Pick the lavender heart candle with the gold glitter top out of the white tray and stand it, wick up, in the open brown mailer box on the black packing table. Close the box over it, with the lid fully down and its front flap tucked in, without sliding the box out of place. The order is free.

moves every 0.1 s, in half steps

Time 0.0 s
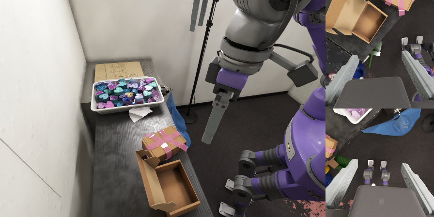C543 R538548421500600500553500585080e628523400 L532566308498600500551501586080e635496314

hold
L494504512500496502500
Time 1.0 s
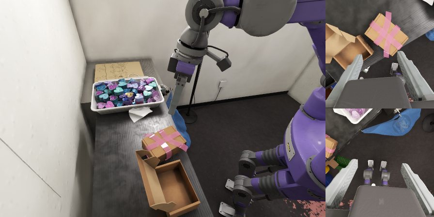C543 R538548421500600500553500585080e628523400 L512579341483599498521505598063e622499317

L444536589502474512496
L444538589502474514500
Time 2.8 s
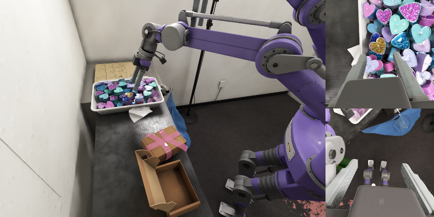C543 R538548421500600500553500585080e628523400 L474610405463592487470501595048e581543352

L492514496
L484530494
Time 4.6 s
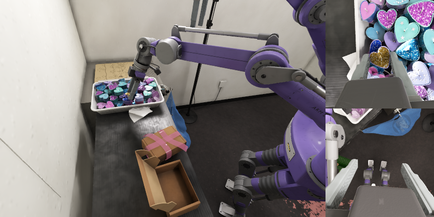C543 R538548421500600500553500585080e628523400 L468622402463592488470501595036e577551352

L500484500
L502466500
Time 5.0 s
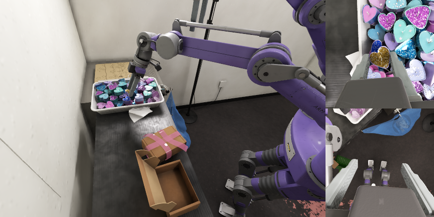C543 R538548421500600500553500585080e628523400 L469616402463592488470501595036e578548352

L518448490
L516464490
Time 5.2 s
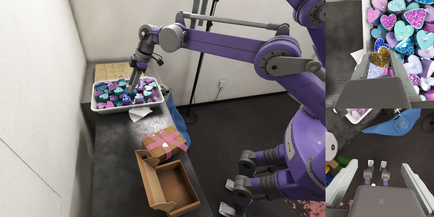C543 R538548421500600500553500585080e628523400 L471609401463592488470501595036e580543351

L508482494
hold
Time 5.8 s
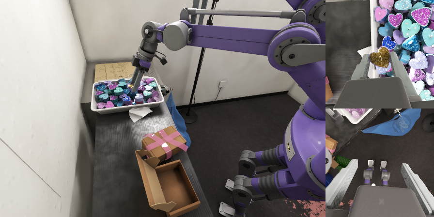C543 R538548421500600500553500585080e628523400 L475607396462592488470501595036e584533347

L556498411498498500500
L560498403
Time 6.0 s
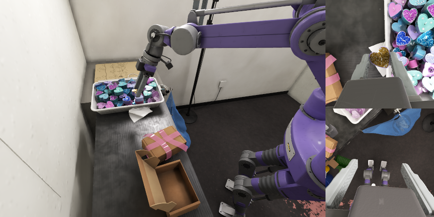C543 R538548421500600500553500585080e628523400 L481607386462592487470501595036e590523341

L556496403500498498500
L554496405
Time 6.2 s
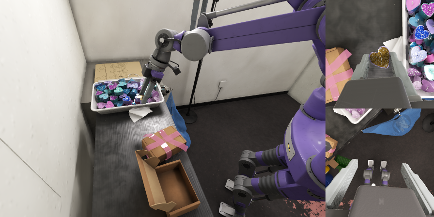C543 R538548421500600500553500585080e628523400 L487606375462592487469500595036e596515335

L554496409
L556498409498498498500
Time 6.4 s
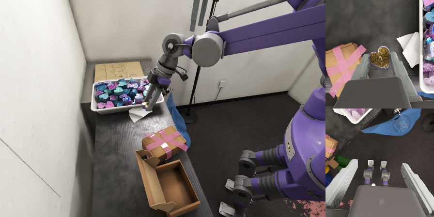C543 R538548421500600500553500585080e628523400 L493606365462592487469500595036e602510330

L556498409
L556496407500498500500
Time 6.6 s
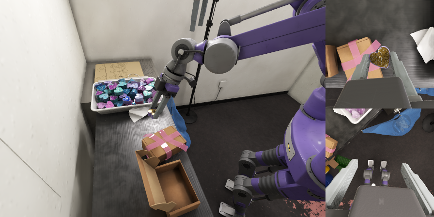C543 R538548421500600500553500585080e628523400 L499606355463592487468501595036e608505326

L556496405500498500500
L552500405
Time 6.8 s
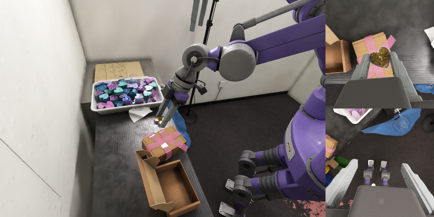C543 R538548421500600500553500585080e628523400 L506605344463592487468500595036e615502321

L550508409
L552516409
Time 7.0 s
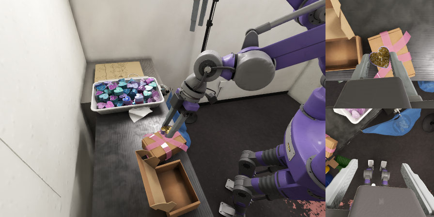C543 R538548421500600500553500585080e628523400 L511606334463592487468500595036e620499318

L554524409498498500500
L552532409
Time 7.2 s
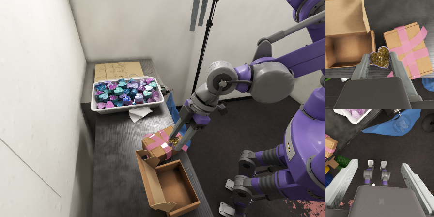C543 R538548421500600500553500585080e628523400 L517609323462592486467501595036e625498316

L548536413500498498500
L538532431
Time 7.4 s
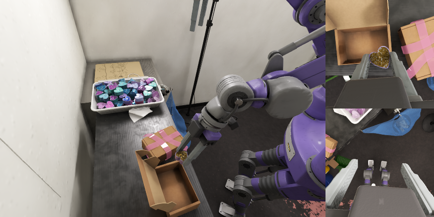C543 R538548421500600500553500585080e628523400 L523613313463592486467501594036e627497315

L529526455
L515514478
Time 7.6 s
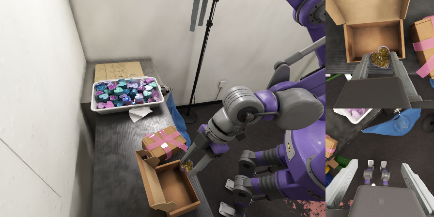C543 R538548421500600500553500585080e628523400 L526616308463592486467501594036e627497315

L504504494
hold
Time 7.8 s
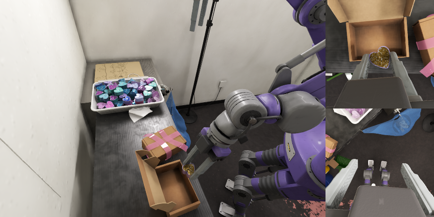C543 R538548421500600500553500585080e628523400 L527616307463592486466501594036e627497315

hold
L486510492
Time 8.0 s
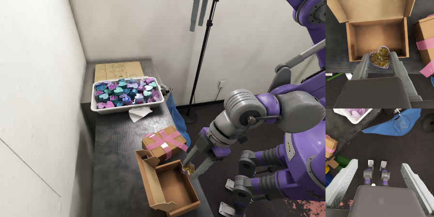C543 R538548421500600500553500585080e628523400 L526616307463592486467501594036e627497315

L472524483
L457540479500502500500
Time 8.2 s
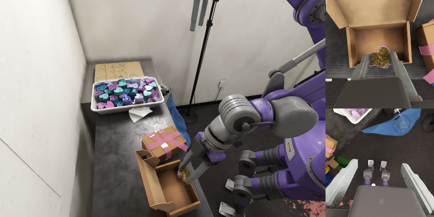C543 R538548421500600500553500585080e628523400 L522620305463592486467501594036e622498315

L453554477
L464566481
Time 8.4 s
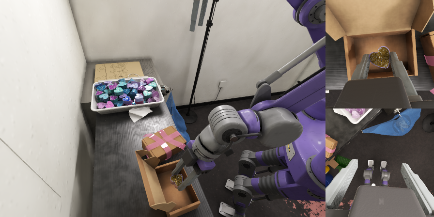C543 R538548421500600500553500585080e628523400 L517627302463592486467501595036e613501314

L478568489
L490556496
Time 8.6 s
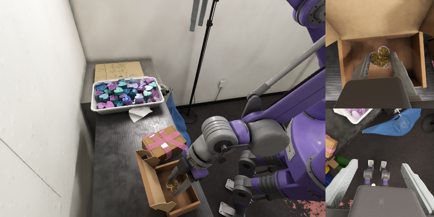C543 R538548421500600500553500585080e628523400 L515634301463592486467501595036e605505314

L498540500
L500524502
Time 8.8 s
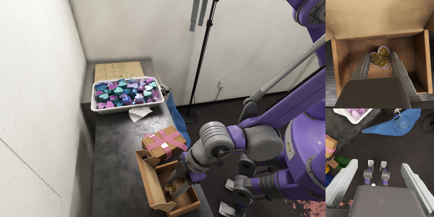C543 R538548421500600500553500585080e628523400 L515638301463592486467501595036e601508313

L500512500500500500514
L500504500500500500512
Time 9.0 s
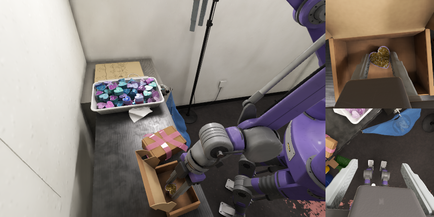C543 R538548421500600500553500585080e628523400 L515639301463592486467501595043e599508313

L500504500
hold
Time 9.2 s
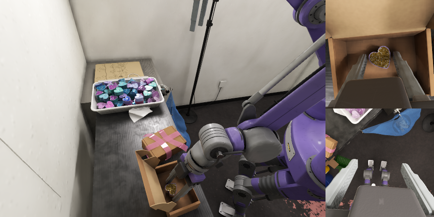C543 R538548421500600500553500585080e628523400 L515639301463592486467501595048e599509313

hold
hold
L502476502
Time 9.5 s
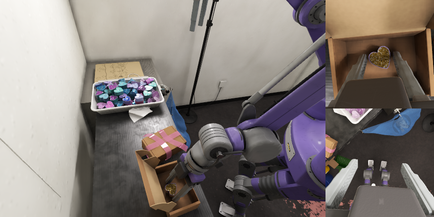C543 R538548421500600500553500585080e628523400 L515639301463592486467501595048e599509313

L502450504500500500496
L502424504
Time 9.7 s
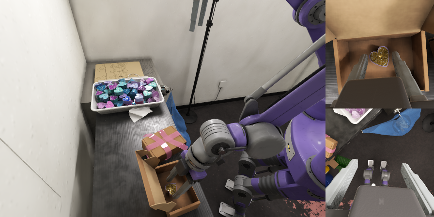C543 R538548421500600500553500585080e628523400 L515634302463592486467501595044e604506314

L498404502500500498487
L488396496502500496500
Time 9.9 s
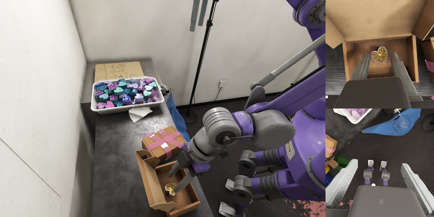C543 R538548421500600500553500585080e628523400 L515623302464592486467501594031e612502314

L476398491502500496486
L468400489502500496500
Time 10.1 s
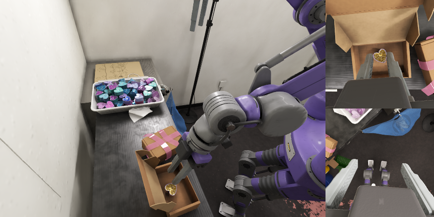C543 R538548421500600500553500585080e628523400 L513612301466593487467501595017e618499314

L462402487502500496491
L452412481502500494500
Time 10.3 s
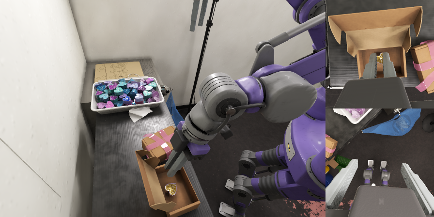C543 R538548421500600500553500585080e628523400 L509601300468594488467501595007e621499313

L439428475502500492500
L421458474502500492500
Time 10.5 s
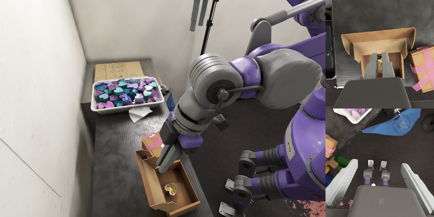C543 R538548421500600500553500585080e628523400 L503592298471595489467501595007e617500313

L411490476504500494493
L423524478502500494500
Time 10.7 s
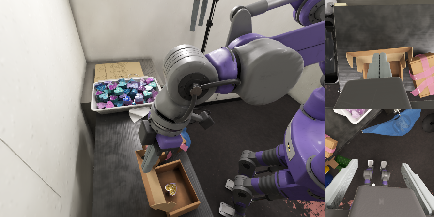C543 R538548421500600500553500585080e628523400 L493591295474596490468501595000e608504311

L444548481502500496500
L464564487
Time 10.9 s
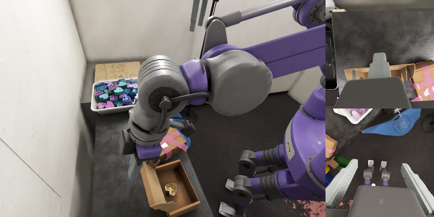C543 R538548421500600500553500585080e628523400 L486596293476597491468501595000e600508310

L478572493
L492570496
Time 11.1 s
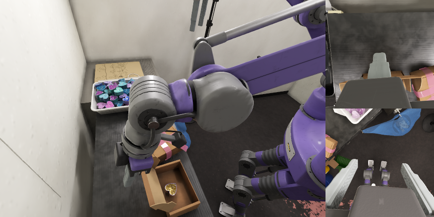C543 R538548421500600500553500585080e628523400 L484604292476597491468501595000e595511309

L504560502
L522534509
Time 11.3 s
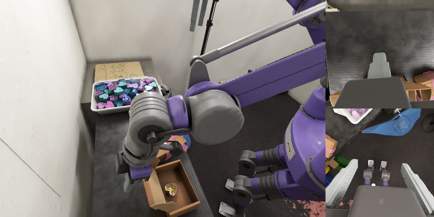C543 R538548421500600500553500585080e628523400 L484611292475597491468501595000e593513309

L540506517
L557486521
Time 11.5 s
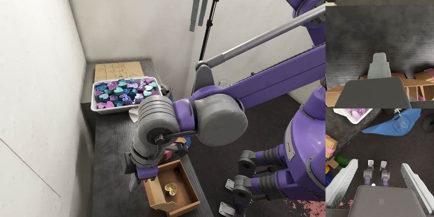C543 R538548421500600500553500585080e628523400 L488612294475596491468501595000e596511310

L565480524
L565484522
